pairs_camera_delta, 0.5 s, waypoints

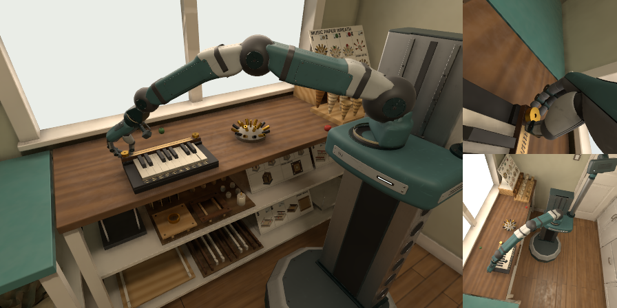R -374 -8 948, -5 65 76, -99 9 -14, 21, tips 15 28 125, 25 65 126, 6 64 127. Base. Camera 574, 0 -84 -54

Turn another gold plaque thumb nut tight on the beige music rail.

position x=+1 y=+0 z=+2 rotation rx=-10.6 ry=+11.5 rz=+6.7 grip=-19 thumb thumb_x=+5 thumb_y=+38 thumb_z=-18 index index_x=-4 index_y=-22 index_z=-8 middle middle_x=-1 middle_y=-18 middle_z=-10 | base forward=+0 left=+0 turn_left=+0.0
